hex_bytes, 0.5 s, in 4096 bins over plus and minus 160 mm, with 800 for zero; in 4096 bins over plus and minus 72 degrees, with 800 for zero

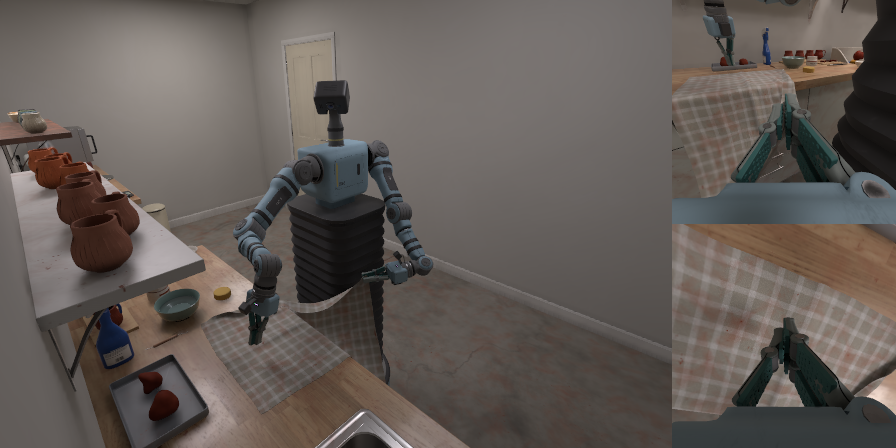R -258 698 830, -23 97 -13, -85 -13 51, 0. L 88 711 1154, -97 7 -24, -24 0 97, 2. Camera 1678, -2 39 92, 100 4 0

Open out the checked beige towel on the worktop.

89651D932898985730FF4800800800800800800FF7
